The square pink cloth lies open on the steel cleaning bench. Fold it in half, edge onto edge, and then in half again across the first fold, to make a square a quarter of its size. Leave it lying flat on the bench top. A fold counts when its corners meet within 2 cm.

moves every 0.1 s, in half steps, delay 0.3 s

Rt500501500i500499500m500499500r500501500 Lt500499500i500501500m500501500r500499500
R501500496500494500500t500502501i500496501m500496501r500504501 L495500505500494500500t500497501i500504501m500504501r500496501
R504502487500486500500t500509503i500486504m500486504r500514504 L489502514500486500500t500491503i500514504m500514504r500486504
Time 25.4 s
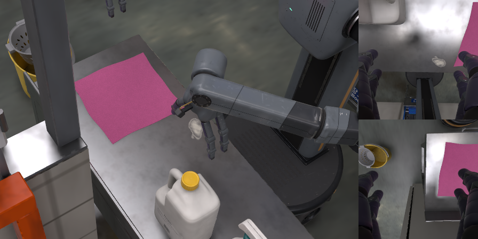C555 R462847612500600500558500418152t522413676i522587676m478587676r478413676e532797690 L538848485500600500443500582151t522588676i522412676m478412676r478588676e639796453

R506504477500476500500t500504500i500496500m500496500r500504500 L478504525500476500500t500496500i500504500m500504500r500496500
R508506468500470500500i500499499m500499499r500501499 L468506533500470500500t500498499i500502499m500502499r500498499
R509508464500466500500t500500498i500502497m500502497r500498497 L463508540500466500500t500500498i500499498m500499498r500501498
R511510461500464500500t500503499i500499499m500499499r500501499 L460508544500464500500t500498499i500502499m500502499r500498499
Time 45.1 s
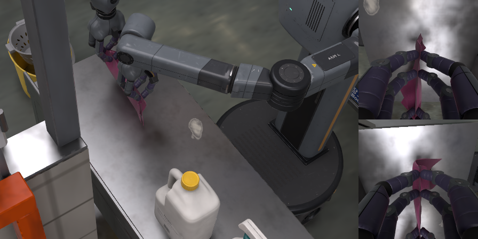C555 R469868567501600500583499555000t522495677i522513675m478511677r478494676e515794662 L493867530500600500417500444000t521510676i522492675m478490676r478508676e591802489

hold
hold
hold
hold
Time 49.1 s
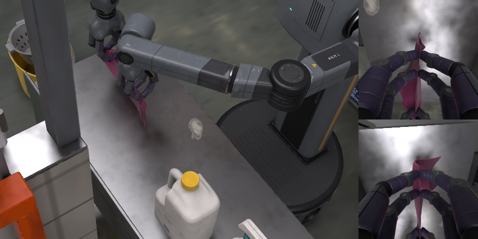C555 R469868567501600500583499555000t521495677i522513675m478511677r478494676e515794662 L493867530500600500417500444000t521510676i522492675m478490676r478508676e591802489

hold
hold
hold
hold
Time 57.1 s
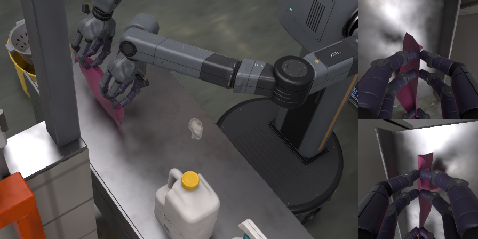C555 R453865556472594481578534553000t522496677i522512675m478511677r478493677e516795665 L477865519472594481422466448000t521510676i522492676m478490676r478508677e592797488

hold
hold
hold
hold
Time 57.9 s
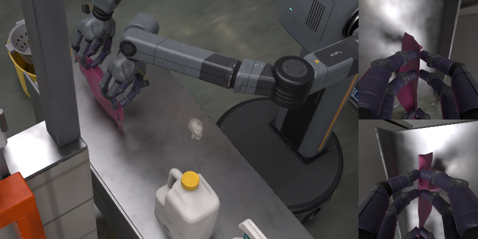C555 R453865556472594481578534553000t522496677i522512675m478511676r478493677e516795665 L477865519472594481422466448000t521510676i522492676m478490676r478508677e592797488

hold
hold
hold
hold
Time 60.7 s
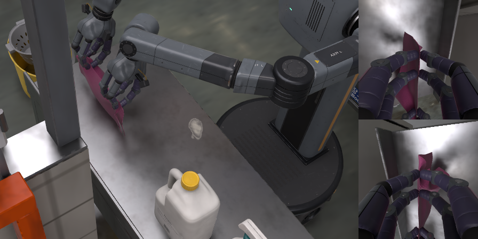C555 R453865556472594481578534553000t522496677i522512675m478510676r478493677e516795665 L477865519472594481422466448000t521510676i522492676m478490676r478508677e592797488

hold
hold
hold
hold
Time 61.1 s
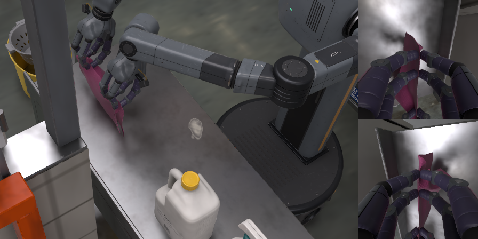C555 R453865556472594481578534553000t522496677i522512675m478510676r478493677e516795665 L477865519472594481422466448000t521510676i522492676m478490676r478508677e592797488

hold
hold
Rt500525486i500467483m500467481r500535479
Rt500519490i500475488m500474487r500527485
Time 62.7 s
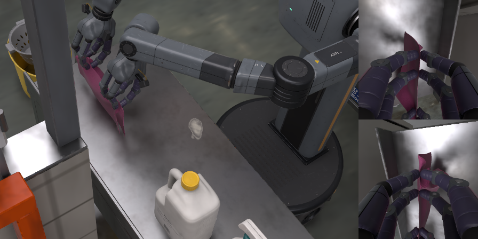C555 R453865556472594481578534553000t522495677i522514677m478511677r478492677e516795665 L477865519472594481422466448000t521510676i522492676m478490676r478508677e592797488

Rm500493497
Rt500506497
hold
hold
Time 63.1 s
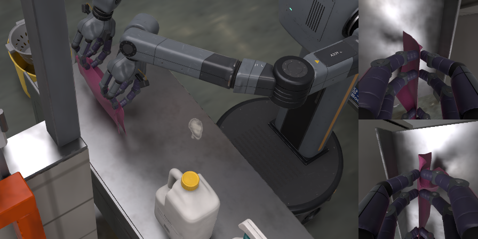C555 R453865556472594481578534553000t522496677i522514677m478511677r478492677e516795665 L477865519472594481422466448000t521510676i522492676m478490676r478508677e592797488

hold
hold
hold
hold
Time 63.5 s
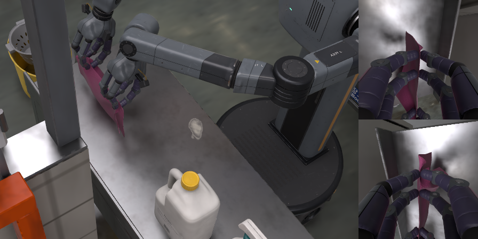C555 R453865556472594481578534553000t522496677i522514677m478512677r478492677e516795665 L477865519472594481422466448000t521510676i522492676m478490676r478508677e592797488

hold
hold
Ri500492497
hold
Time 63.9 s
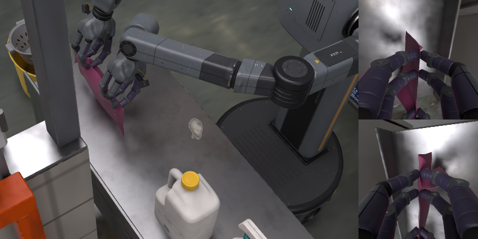C555 R453865556472594481578534553000t522496677i522514677m478512677r478493677e516795665 L477865519472594481422466448000t521510676i522492676m478490676r478508677e592797488

hold
hold
hold
Rr500508497
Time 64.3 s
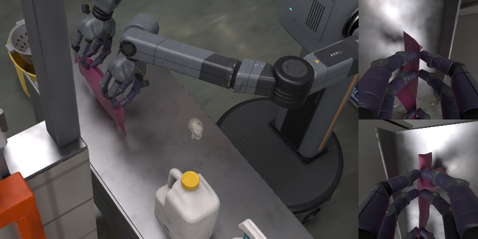C555 R453865556472594481578534553000t522496677i522514677m478512677r478493677e516795665 L477865519472594481422466448000t521510676i522492676m478490676r478508677e592797488

hold
hold
hold
hold
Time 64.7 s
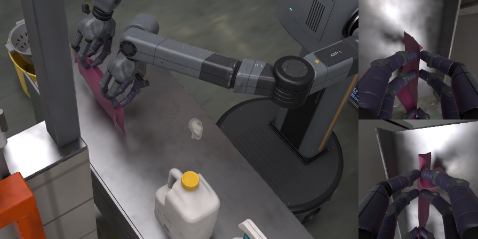C555 R453865556472594481578534553000t522496677i522515677m478512677r478493677e516795665 L477865519472594481422466448000t521510676i522492676m478490676r478508677e592797488

hold
hold
hold
hold
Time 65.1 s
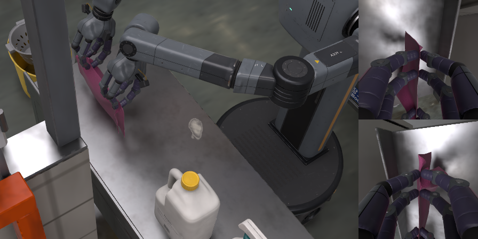C555 R453865556472594481578534553000t522496677i522515677m478512677r478493677e516795665 L477865519472594481422466448000t521510676i522492676m478490676r478508677e592797488

hold
hold
hold
hold
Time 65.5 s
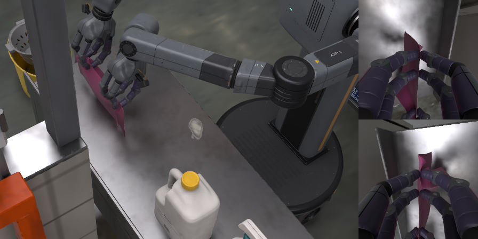C555 R453865556472594481578534553000t522496677i522515677m478512677r478493677e516795665 L477865519472594481422466448000t521510676i522492676m478490676r478508677e592797488

hold
hold
hold
hold
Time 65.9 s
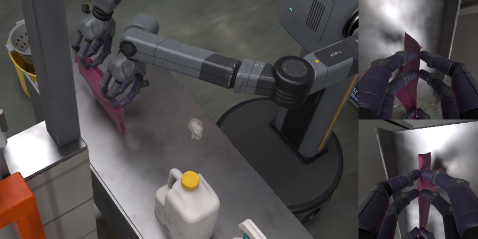C555 R453865556472594481578534553000t522496677i522515677m478512677r478493677e516795665 L477865519472594481422466448000t521510676i522492676m478490676r478508677e592797488

hold
hold
hold
hold
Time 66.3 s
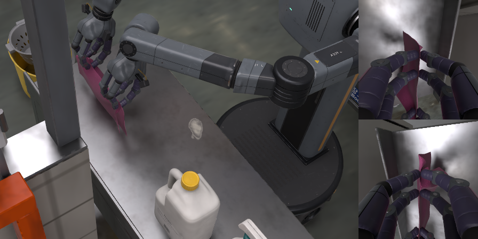C555 R453865556472594481578534553000t522496676i522515677m478512677r478493677e516795665 L477865519472594481422466448000t521510676i522492676m478490676r478508677e592797488

hold
hold
hold
hold
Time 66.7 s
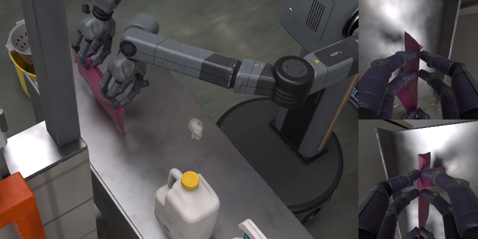C555 R453865556472594481578534553000t522496676i522515677m478512677r478493677e516795665 L477865519472594481422466448000t521510676i522492676m478490676r478508677e592797488

hold
hold
hold
hold
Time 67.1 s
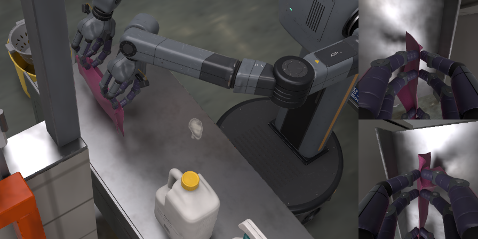C555 R453865556472594481578534553000t522496676i522515677m478512677r478493677e516795665 L477865519472594481422466448000t521510676i522492676m478490676r478508677e592797488

hold
hold
hold
hold
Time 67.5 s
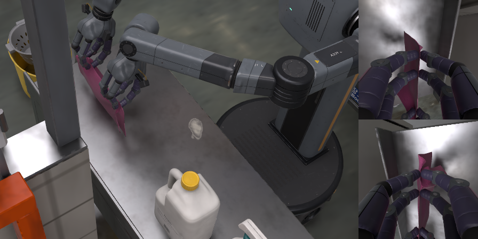C555 R453865556472594481578534553000t522496676i522515677m478512677r478493677e516795665 L477865519472594481422466448000t521510676i522492676m478490676r478508677e592797488

hold
hold
hold
hold
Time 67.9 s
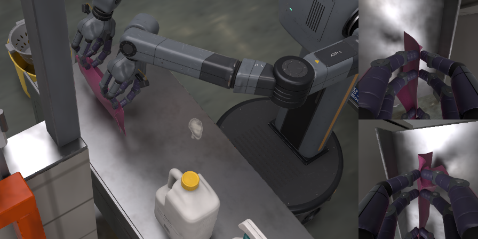C555 R453865556472594481578534553000t522496676i522515677m478512677r478493677e516795665 L477865519472594481422466448000t521510676i522492676m478490676r478508677e592797488

hold
hold
hold
hold
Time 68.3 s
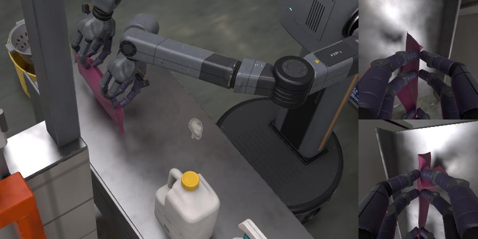C555 R453865556472594481578534553000t522496676i522515677m478512677r478493677e516795665 L477865519472594481422466448000t521510676i522492676m478490676r478508677e592797488

hold
hold
hold
hold
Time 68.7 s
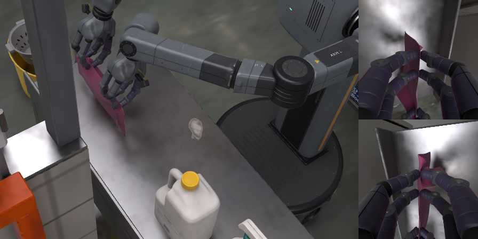C555 R453865556472594481578534553000t522496676i522515677m478512677r478493677e516795665 L477865519472594481422466448000t521510676i522492676m478490676r478508677e592797488

hold
hold
hold
hold
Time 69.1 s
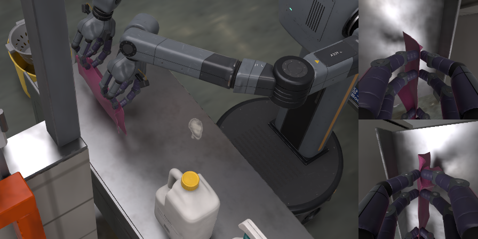C555 R453865556472594481578534553000t522496676i522515677m478512677r478493677e516795665 L477865519472594481422466448000t521510676i522492676m478490676r478508677e592797488

hold
hold
hold
hold
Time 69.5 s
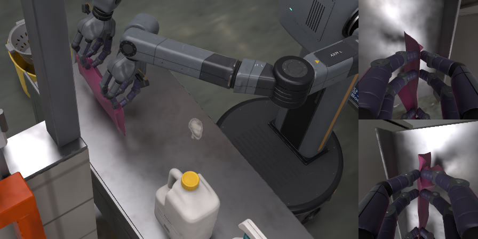C555 R453865556472594481578534553000t522496676i522515677m478512677r478493677e516795665 L477865519472594481422466448000t521510676i522492676m478490676r478508677e592797488

hold
hold
hold
hold
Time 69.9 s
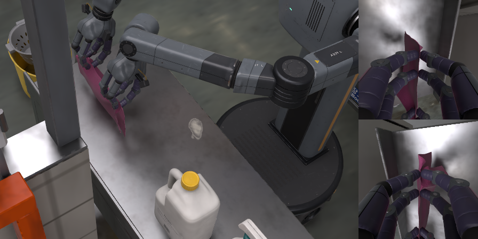C555 R453865556472594481578534553000t522496676i522515677m478512677r478493677e516795665 L477865519472594481422466448000t521510676i522492676m478490676r478508677e592797488

hold
hold
hold
hold
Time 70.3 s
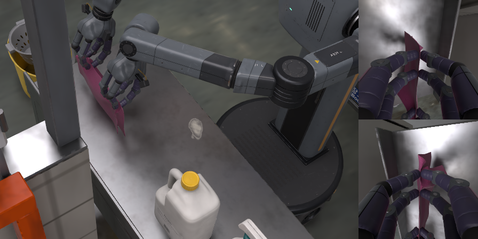C555 R453865556472594481578534553000t522496676i522515677m478512677r478493677e516795665 L477865519472594481422466448000t521510676i522492676m478490676r478508677e592797488

hold
hold
hold
hold
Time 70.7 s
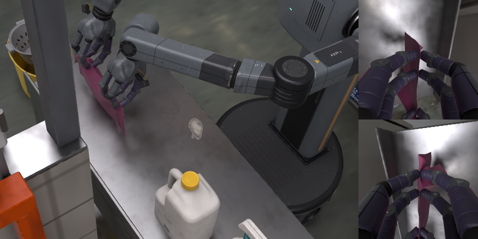C555 R452865556472594481578534553000t522496677i522515677m478512677r478493677e516795665 L477865519472594481422466448000t521510676i522492676m478490676r478508677e592797488

hold
hold
hold
hold
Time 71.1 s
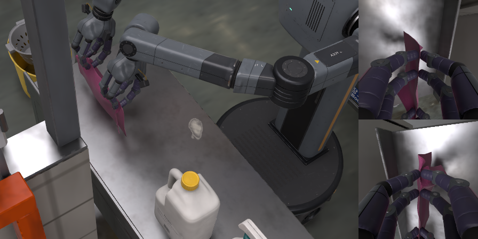C555 R453865556472594481578534553000t522496677i522515677m478512677r478493677e516795665 L477865519472594481422466448000t521510676i522492676m478490676r478508677e592797488

hold
hold
hold
hold
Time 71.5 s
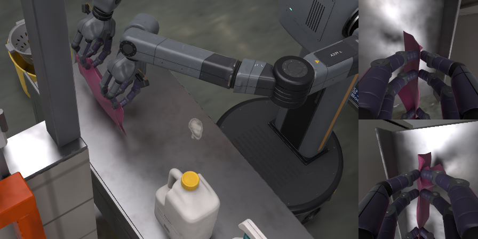C555 R453865556472594481578534553000t522496677i522515677m478512677r478493677e516795665 L477865519472594481422466448000t521510676i522492676m478490676r478508677e592797488

hold
hold
hold
hold
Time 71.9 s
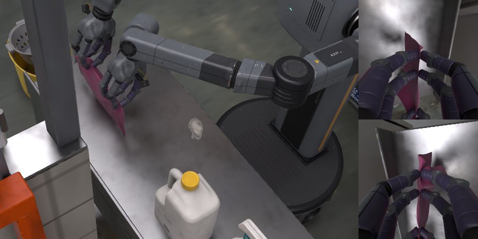C555 R453865556472594481578534553000t522496677i522515677m478512677r478493677e516795665 L477865519472594481422466448000t521510676i522492676m478490676r478508677e592797488

Rt500505498m500493497r500507497
Ri500493498m500493498r500506498
Rm500494498
Rt500504498i500494498r500505498
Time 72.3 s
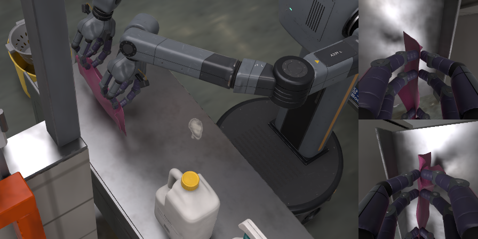C555 R453865556472594481578534553000t522496677i522515677m478512677r478493677e516795665 L477865519472594481422466448000t521510676i522492676m478490676r478508677e592797488

hold
Rt500504499
Rm500495498
hold
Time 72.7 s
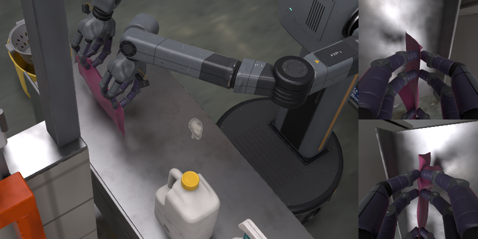C555 R453865556472594481578534553000t522496677i522515677m478512677r478493677e516795665 L477865519472594481422466448000t521510676i522492676m478490676r478508677e592797488

Ri500494498
hold
hold
Rr500504498
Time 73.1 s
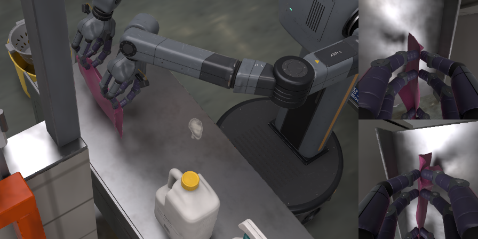C555 R453865556472594481578534553000t522496677i522515677m478513677r478493677e516795665 L477865519472594481422466448000t521510676i522492676m478490676r478508677e592797488

hold
hold
hold
hold
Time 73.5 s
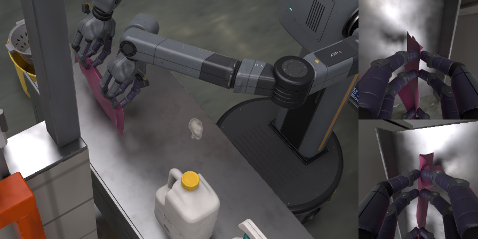C555 R453865556472594481578534553000t522496677i522515677m478512677r478493677e516795665 L477865519472594481422466448000t521510676i522492676m478490676r478508677e592797488

hold
hold
hold
hold
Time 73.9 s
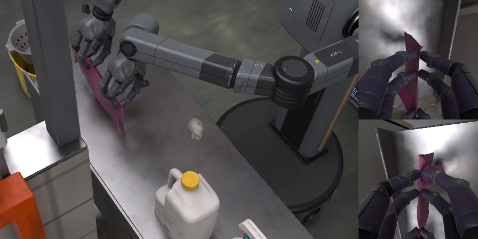C555 R453865556472594481578534553000t522496677i522515677m478512677r478493677e516795665 L477865519472594481422466448000t521510676i522492676m478490676r478508677e592797488

hold
hold
hold
hold
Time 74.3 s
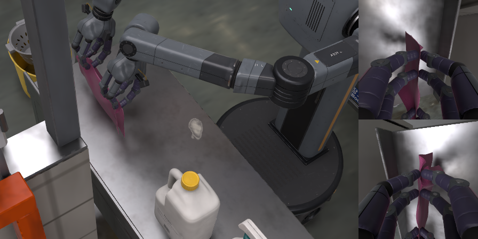C555 R453865556472594481578534553000t522496677i522515677m478512677r478493677e516795665 L477865519472594481422466448000t521510676i522492676m478490676r478508677e592797488

hold
R499500504
R495500507
R494500509
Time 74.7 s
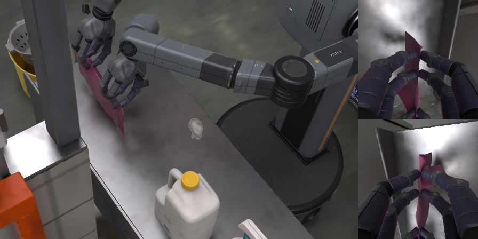C555 R453865556472594481578534553000t522496677i522515677m478512677r478493677e516795665 L477865519472594481422466448000t521510676i522492676m478490676r478508677e592797488

R492502512
R492502512
R492500512
R490500512
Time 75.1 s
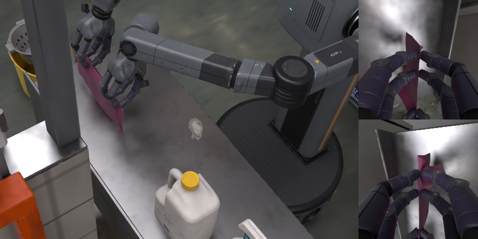C555 R452865558472594481578534553000t522496677i522515677m478512677r478493677e517795666 L477865520472594481422466448000t521510676i522492676m478490676r478508677e592797488

R502500500500500500500 L500500500500500500500
hold
R502498498
hold
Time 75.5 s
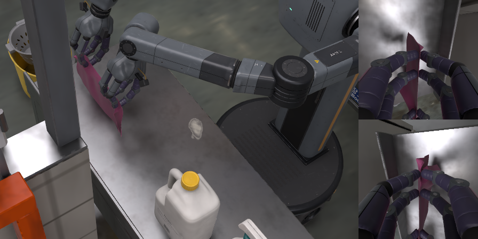C555 R451865559472594480578534553000t522496677i522515677m478512677r478493677e517796666 L477865520471594482422466448000t521510676i522492676m478490676r478508677e592797488

hold
hold
hold
hold
